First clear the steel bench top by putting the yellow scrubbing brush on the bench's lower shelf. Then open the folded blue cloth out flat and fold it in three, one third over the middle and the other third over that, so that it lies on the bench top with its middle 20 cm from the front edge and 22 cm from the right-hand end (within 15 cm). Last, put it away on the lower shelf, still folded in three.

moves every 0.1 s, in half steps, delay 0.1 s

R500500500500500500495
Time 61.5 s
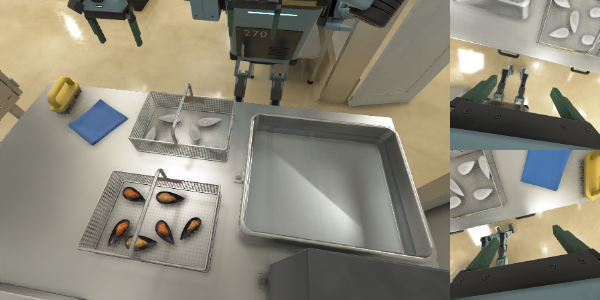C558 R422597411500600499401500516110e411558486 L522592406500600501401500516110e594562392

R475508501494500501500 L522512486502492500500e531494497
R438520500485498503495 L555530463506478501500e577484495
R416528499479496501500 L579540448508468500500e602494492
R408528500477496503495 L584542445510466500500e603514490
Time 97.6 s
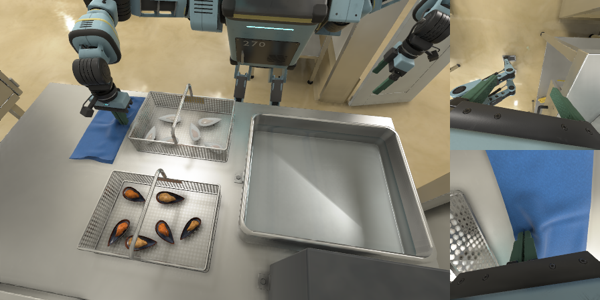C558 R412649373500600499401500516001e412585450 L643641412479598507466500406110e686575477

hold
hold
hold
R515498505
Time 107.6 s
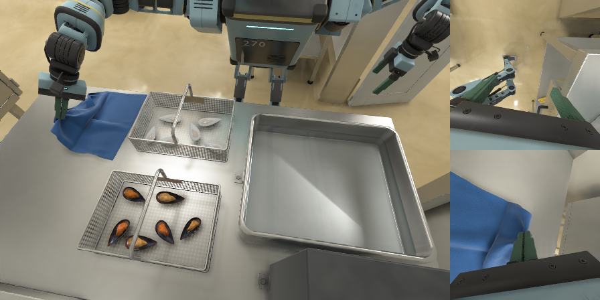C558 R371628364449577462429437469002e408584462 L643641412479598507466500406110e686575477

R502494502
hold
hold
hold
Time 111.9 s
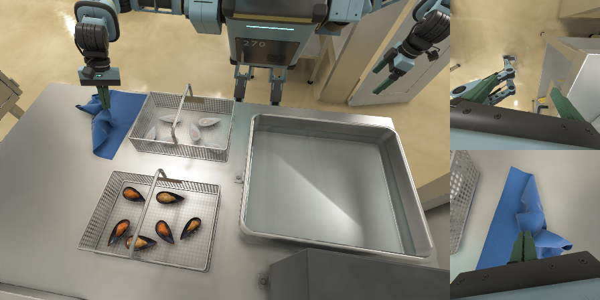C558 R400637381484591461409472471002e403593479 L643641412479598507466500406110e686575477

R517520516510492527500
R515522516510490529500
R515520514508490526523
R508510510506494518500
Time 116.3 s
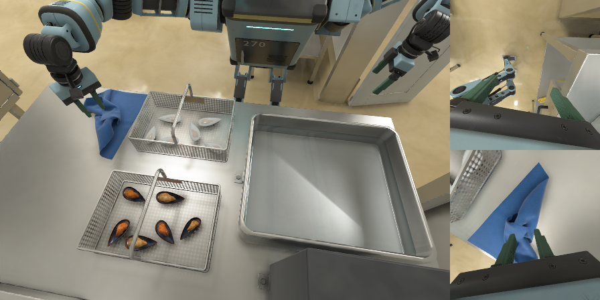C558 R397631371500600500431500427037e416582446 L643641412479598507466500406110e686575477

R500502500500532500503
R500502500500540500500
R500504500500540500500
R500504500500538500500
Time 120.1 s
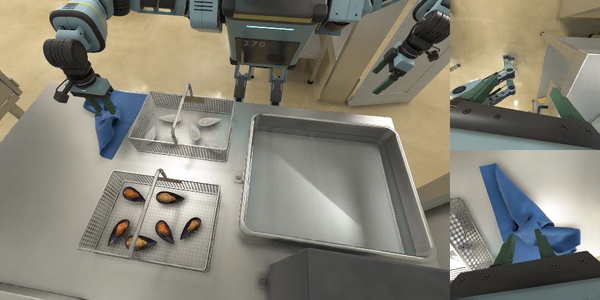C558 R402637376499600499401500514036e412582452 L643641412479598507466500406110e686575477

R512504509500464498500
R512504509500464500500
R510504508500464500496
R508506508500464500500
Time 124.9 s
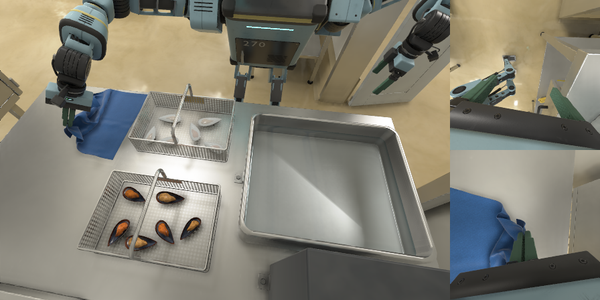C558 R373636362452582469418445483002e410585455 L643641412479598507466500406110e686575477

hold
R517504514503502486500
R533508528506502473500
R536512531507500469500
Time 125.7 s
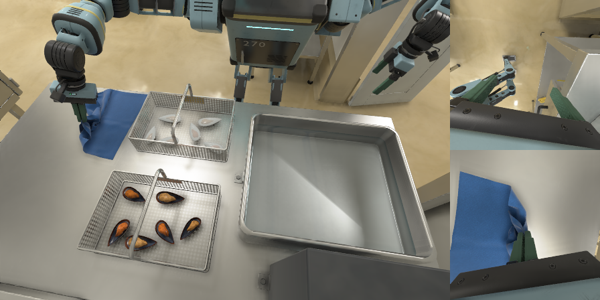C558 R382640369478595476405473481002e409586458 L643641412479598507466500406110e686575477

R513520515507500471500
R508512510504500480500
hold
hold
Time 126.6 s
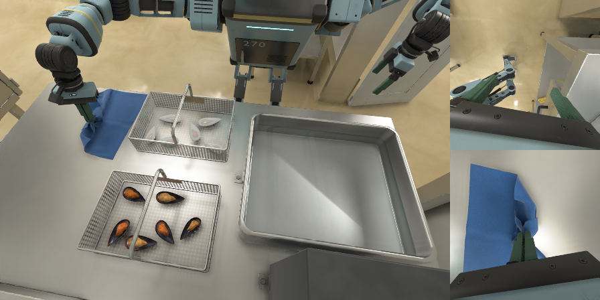C558 R386643372495598480402491480002e408588458 L643641412479598507466500406110e686575477

R556494515508498494500
R555504519510496490500
R552514522513496489500
R534526514510496492500
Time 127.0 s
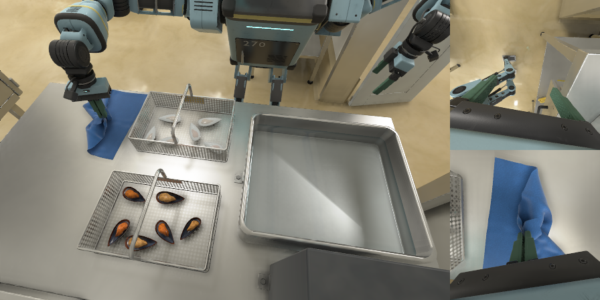C558 R398642375498599485402495479002e408587460 L643641412479598507466500406110e686575477

R515532505
R506524501
hold
hold
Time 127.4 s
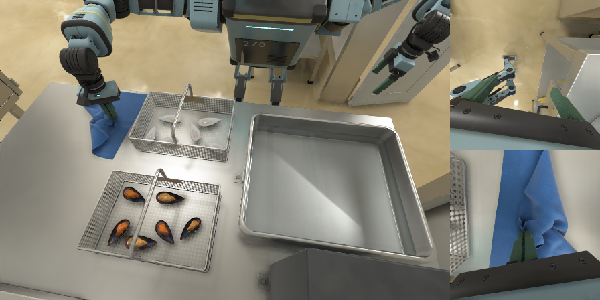C558 R403647377502599489403500477002e408588460 L643641412479598508466500406110e686575477

hold
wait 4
R504498499500500500514
R506496499
R506496501
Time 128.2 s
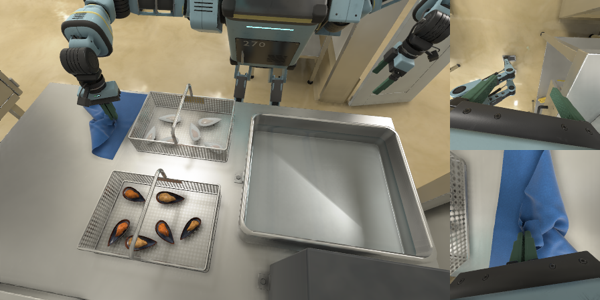C558 R403647377502599489403499477012e408588460 L643641412479598507466500406110e686575477

R502494500
R502480500
R502462500
R498452500502502500500
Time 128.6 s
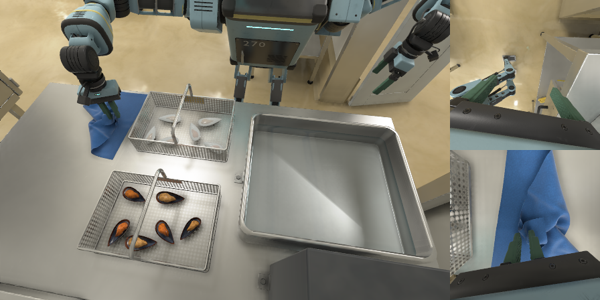C558 R404645377502599489403499477016e408587460 L643641412479598507466500406110e686575477

R490450498502504500515
R480456498506512499500e508490483
R470462497512522501528
R462466497514526501500
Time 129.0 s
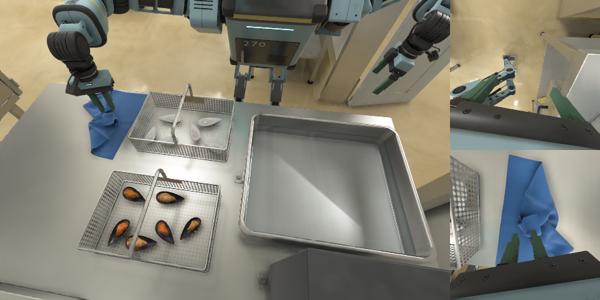C558 R401634377502600492401500483037e410583457 L643641412479598507466500406110e686575477

R462466497512526503500
R476478499508516502500
hold
hold
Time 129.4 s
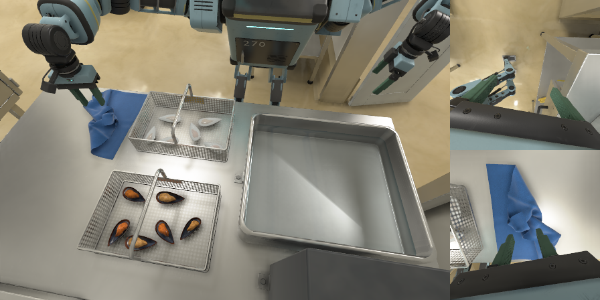C558 R395628377500600500400500498045e413581452 L643641412479598507466500406110e686575477

hold
R496520499485500501494
R494538499473500500487
R493544503467500499500
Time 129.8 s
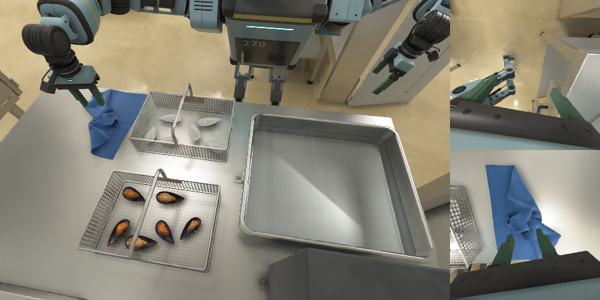C558 R395630376500600496400500498041e412581454 L643641412479597508466500406110e686575477

R496538501467500499500
R498524500480500499500
R500508498
hold
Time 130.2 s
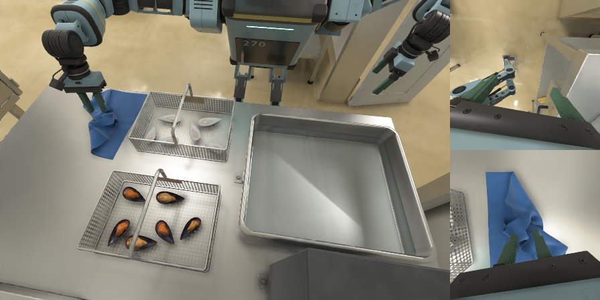C558 R393638377500597476400500498032e406588466 L643641412479598507466500406110e686575477

hold
R501510506
R502522509
R502528511
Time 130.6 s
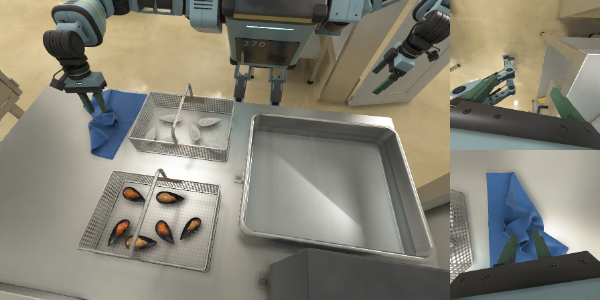C558 R394638377500597476400500498032e406589466 L643641412479598507466500406110e686575477

R502528511
R502526511
R504524509500500500490
R503516505
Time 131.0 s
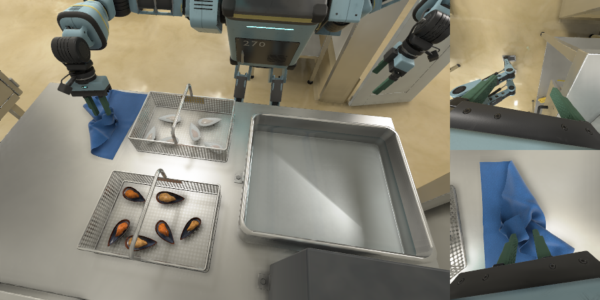C558 R394644379500597476400500498032e405591469 L643641412479598507466500406110e686575477

R503506503500500500490
R506502501500500500490
R506500499500500500490
R506500499500500500494
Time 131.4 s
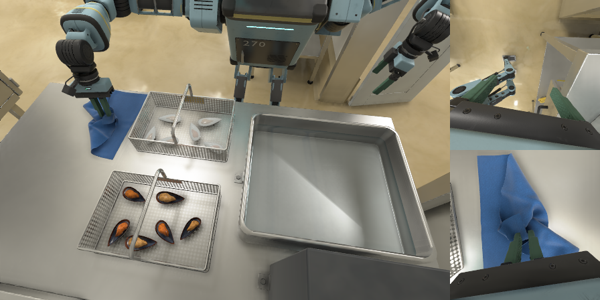C558 R395646380500597476400500498012e404592470 L643641412479598507466500406110e686575477

R506500499500500500494
hold
R500498500
R500488500
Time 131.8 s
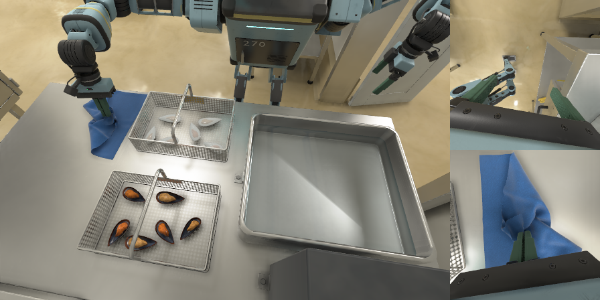C558 R396646380500597475400500498002e404592470 L643641412479598507466500406110e686575477

R500478500
R500474500
R500476500
R500486500
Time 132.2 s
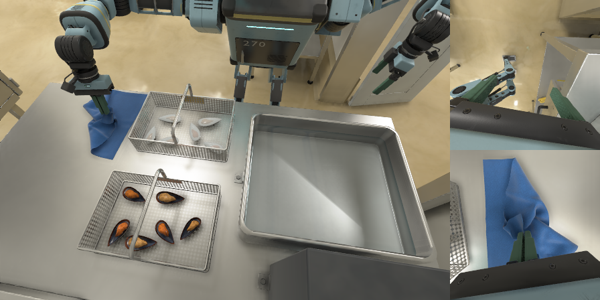C558 R396643380500597475400500498002e405591470 L643641412479598507466500406110e686575477

hold
hold
R485474493499500504500
R471450485500500508500
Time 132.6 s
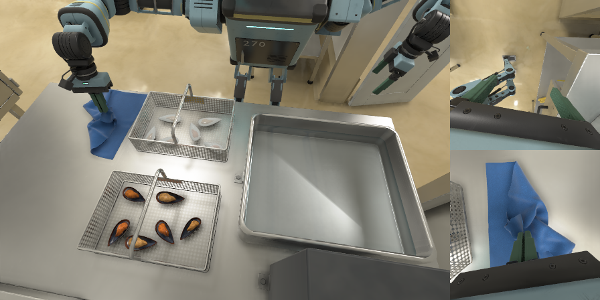C558 R396641380500597475400500498002e405590470 L643641412479598507466500406110e686575477

R458444478500500510500
R450456474500502510500
R441468472502504511500
R435478471501506513500
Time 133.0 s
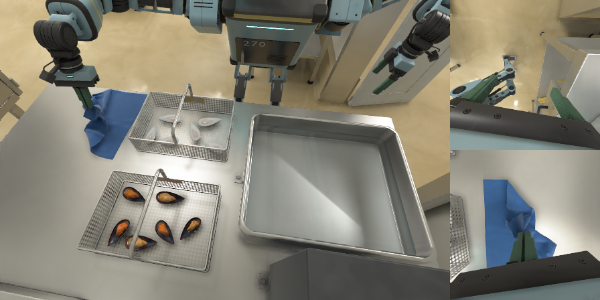C558 R388630376494597475400493498002e407585464 L643641412479598507466500406110e686575477

R433484470499506514500
R433488470499504514500
R431496468496504518500
R430504466491506523500
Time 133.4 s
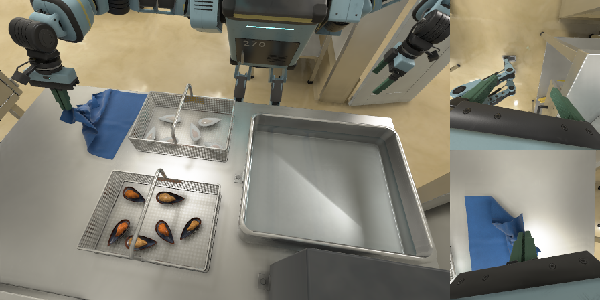C558 R374627369485596476401485502002e411582454 L643641412479598507466500406110e686575477

R429512468488506526500
R429518468486504527500
R433524469486504527500
R437530471486504527500
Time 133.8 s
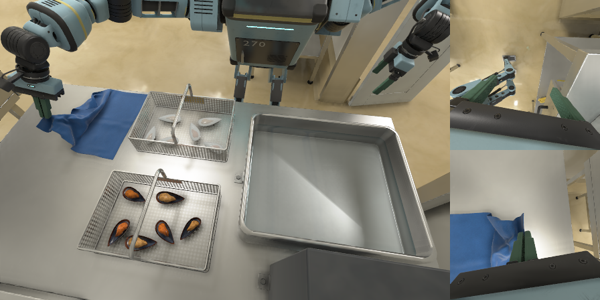C558 R359629362468590470405469507002e414585446 L643641412479598507466500406110e686575477

R441538472484504527500
R448540476482504525500
R469526485488502516500
R489510495494502507500
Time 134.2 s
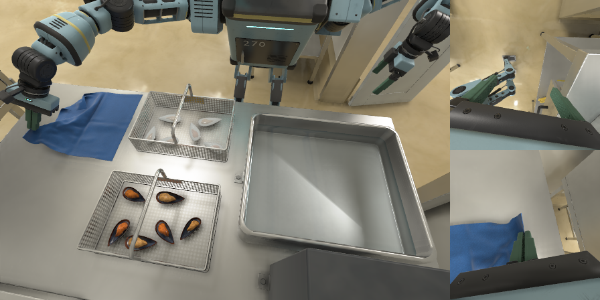C558 R347636356451578462413453515002e414591443 L643641412479598507466500406110e686575477

R498502500
hold
hold
hold
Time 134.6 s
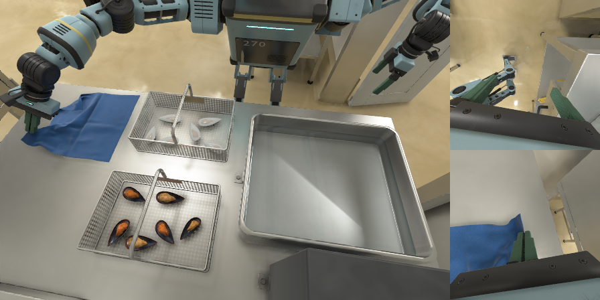C558 R345637356448576460415451517002e414591443 L643641412479598507466500406110e686575477

R501514515505500495500
R502526529510500490500
R499536531510500490500
R498536520508500494500
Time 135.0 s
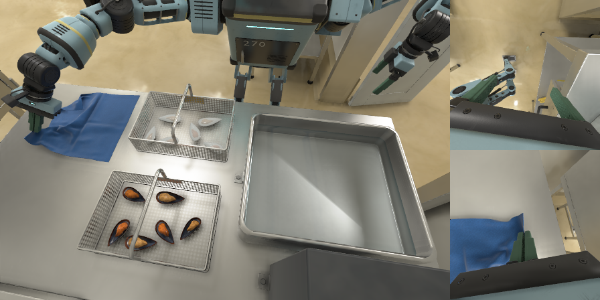C558 R345641359452580464413454514002e414592444 L643641412479598507466500406110e686575477

R490528498497500503500
R486516480489500514520
R489504483489500512500
R495494493
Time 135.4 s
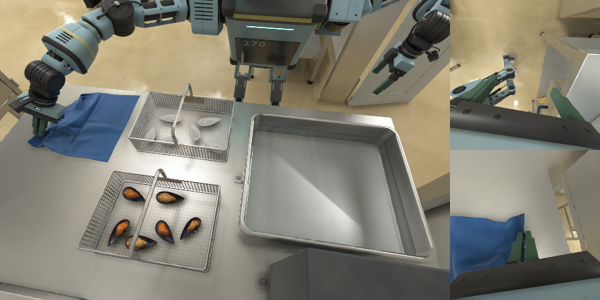C558 R343646358448577461415450516011e413595444 L643641412479598507466500406110e686575477

hold
R502492500
R507474504
R514452511500500498504
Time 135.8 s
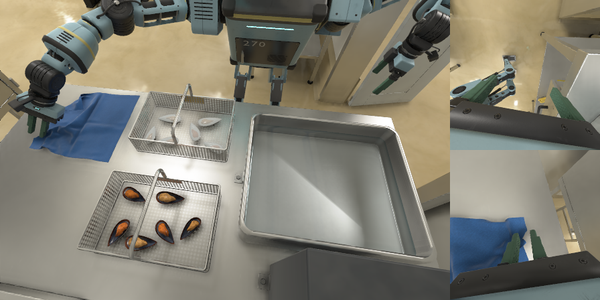C558 R343644358448576460415450517022e413594445 L643641412479598507466500406110e686575477

R521444523503500497500
R526446530506500493515
R532454542510502484500
R540460552514504474516
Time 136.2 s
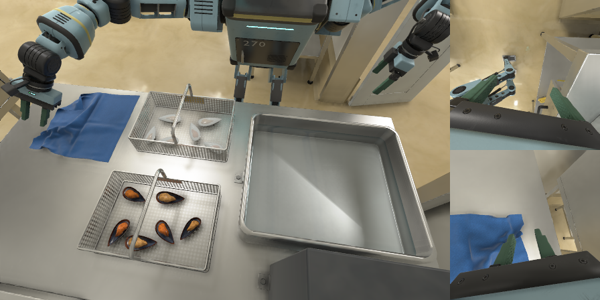C558 R348632364451579463413453515041e411588452 L643641412479598507466500406110e686575477

R546462560517504469500
R548460560517504469516e494488525
R548460562517504469500
R548462562519504469515
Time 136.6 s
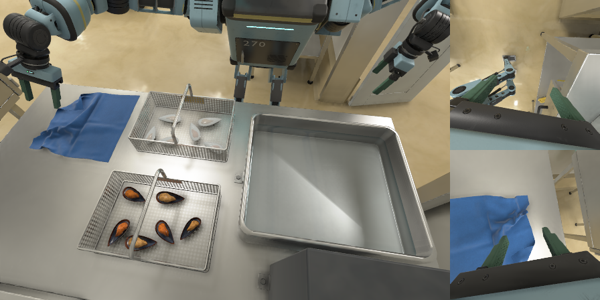C558 R358624376468591473405471514071e409584459 L643641412479597508466500406110e686575477

R548462562519504469500
R548460562517506469516
R548458562517506469500
R544462559517504471500
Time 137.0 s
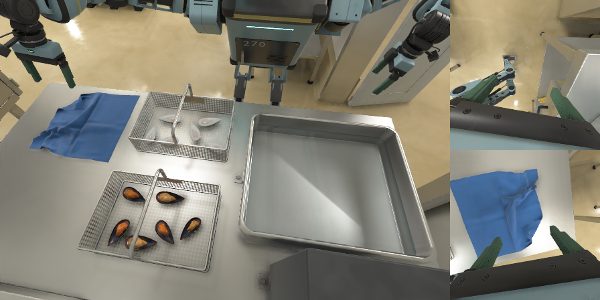C558 R367615390488598486402490514100e409581463 L643641412479598507466500406110e686575477

R529476537510502482500
R511492513
R502500500503500497500
hold
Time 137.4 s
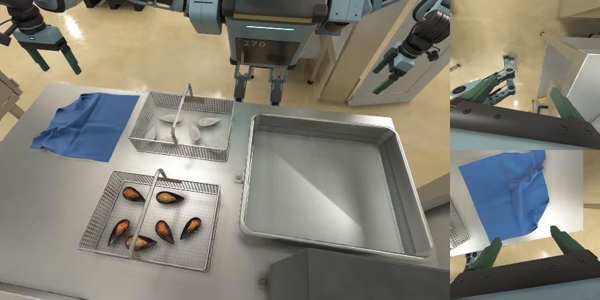C558 R372611396499600492401500515100e409579465 L643641412479598507466500406110e686575477

hold
R493532496500510502478
R483566492498520502460
R478582489498524500464
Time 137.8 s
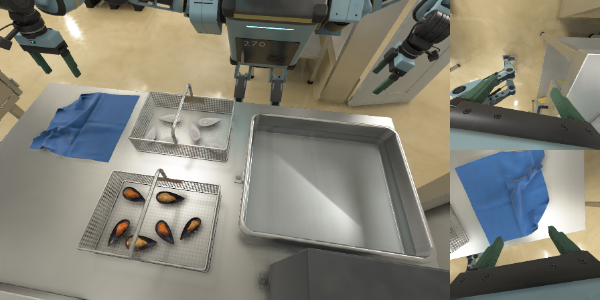C558 R371618395498600492402500522078e408581465 L643641412479597507466500406110e686575477

R478580489498522500460
R480578489498522500470
R483572492498522502500
R489544495500514502500
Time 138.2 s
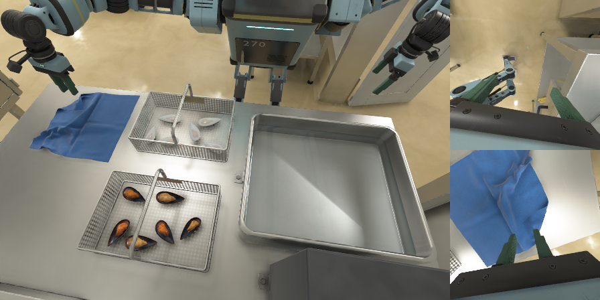C558 R366635393497600492408500538033e407587464 L643641412479598507466500406110e686575477

R495516497
hold
hold
hold
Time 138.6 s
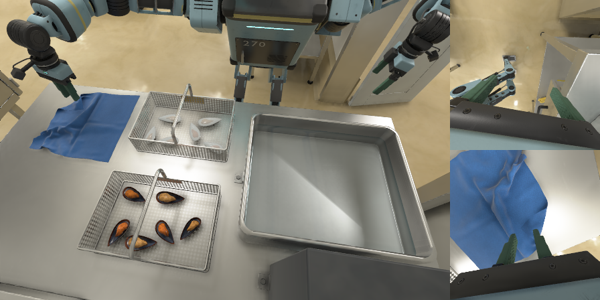C558 R366637392496600492408500540033e407587463 L643641412479598507466500406110e686575477

hold
R501504504502484498500
R501508506504470499500
R499510506504464499500
R499510506504462499497
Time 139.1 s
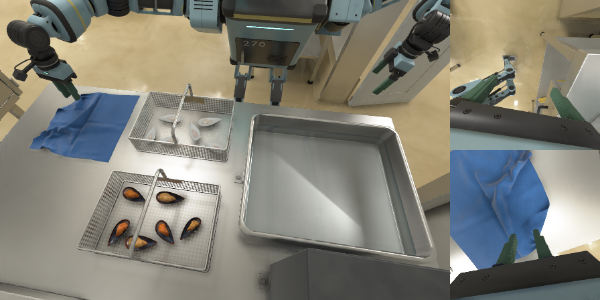C558 R366638393498600493404500527033e407588463 L643641412479598507466500406110e686575477

R501510506506462499500
R501510506506462499500
R499510506506462499500
R499510506504464499500
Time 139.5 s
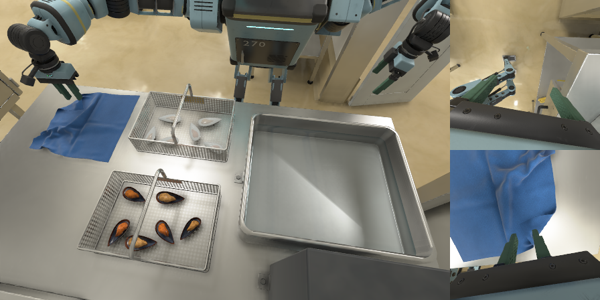C558 R366640394500600497400500502030e407588461 L643641412479598507466500406110e686575477

R501518504504474501500
R501526504502484500500
R500534502502492500500
R498536502500498500489
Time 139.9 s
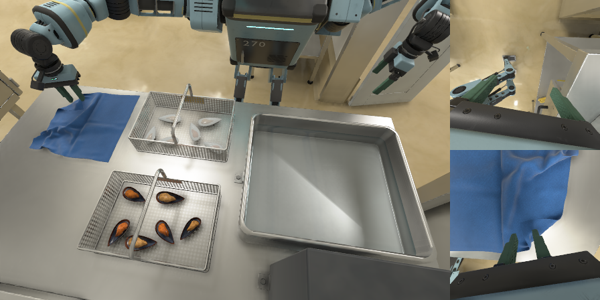C558 R366644395500600499402500481030e407590461 L643641412479598507466500406110e686575477

R496524499500500500500
R494510501500500500482
R494500499
R494500499500500500495
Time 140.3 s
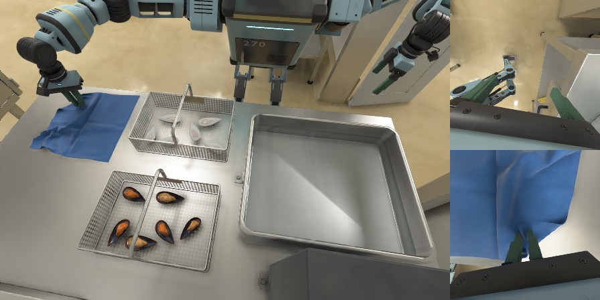C558 R365649395500600500402500480010e407591460 L643641412479598507466500406110e686575477

R494498499500500500495
R492498498
hold
R498496500
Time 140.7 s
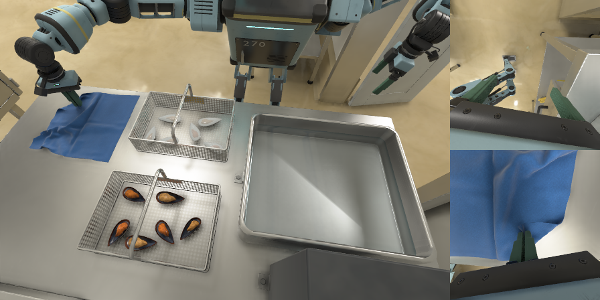C558 R364648395500600500402500480002e407591459 L643641412479598507466500406110e686575477

R500482500
R500470500
R500478500
hold
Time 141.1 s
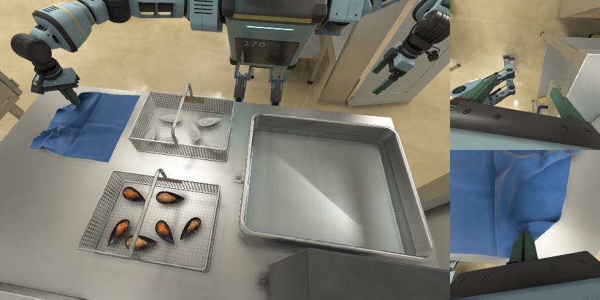C558 R363644395500600499402500480002e408590458 L643641412479598507466500406110e686575477

R500500500
hold
hold
R491484514500516500500
R482472527500532500500
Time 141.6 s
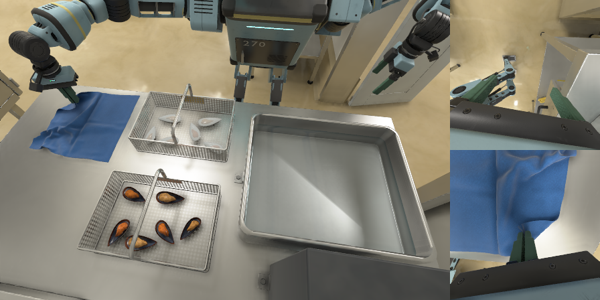C558 R363643396500600500401500484002e408589459 L643641412479598508466500406110e686575477

R478476532500540500500
R479488528500540500500
R478496526500538500500
R478498526500538500500
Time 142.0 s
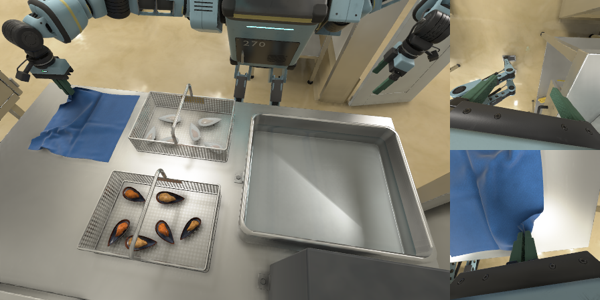C558 R358639402500600499401500513002e407589462 L643641412479598507466500406110e686575477

R479500528500538500500
R479504528500538500500
R480510526500538500500
R482514525500538500500
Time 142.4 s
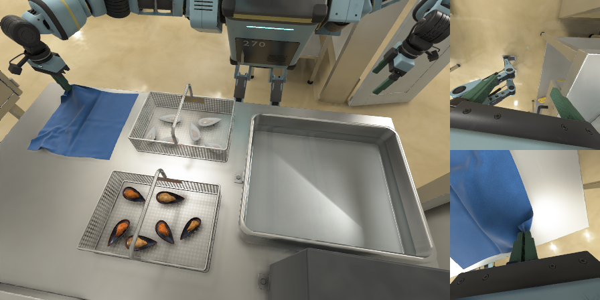C558 R354640407500600499407500538002e406589464 L643641412479598507466500406110e686575477

R483516523500538500500
R483516523500538500500
R480522524500540500500
R480528526500536500519
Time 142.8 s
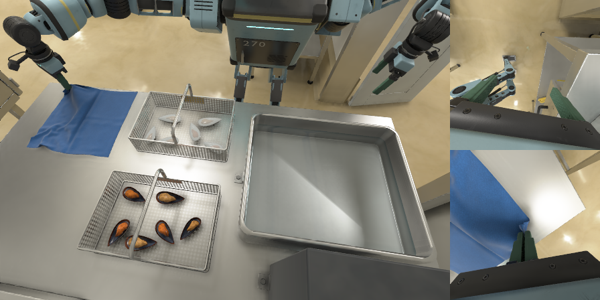C558 R350644413500600499424501566002e405592467 L643641412479598507466500406110e686575477

R488516518500522500500
R497500505
hold
R500494500
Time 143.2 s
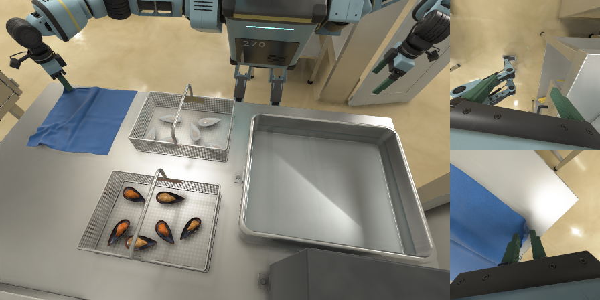C558 R348646415500600499431501573021e405593468 L643641412479598507466500406110e686575477

R500474500
R505450497500500500506
R512438492500496500500
R517440487500492502519
